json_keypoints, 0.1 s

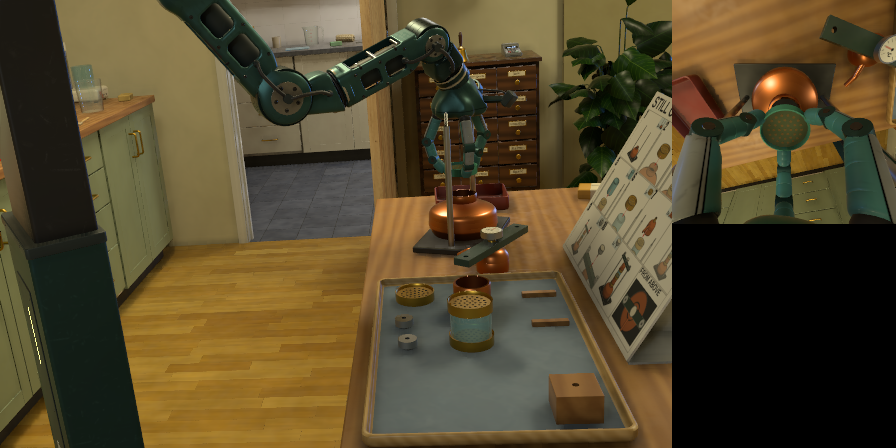R 584 -101 141, 0 0 -100, -99 -10 0, 52, tips 0 -33 152, 31 18 152, -30 17 152. Base. Camera -284 -1184 484, 46 83 -30, 86 -50 -9
{"arm": {"points": [583.9, -101.7, 260.9, 620.0, -97.7, 140.9, 547.9, -105.2, 140.8], "thumb": [0.0, -33.4, 151.5], "index": [30.9, 17.8, 152.3], "middle": [-29.9, 17.3, 151.9]}, "base": [0.0, 0.0, 0.000]}

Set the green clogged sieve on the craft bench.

{"arm": {"points": [582.9, -102.1, 273.0, 611.6, -98.9, 153.0, 554.4, -104.9, 153.0], "thumb": [0.0, -13.5, 143.8], "index": [1.9, 2.8, 139.3], "middle": [-1.9, 3.3, 139.9]}}
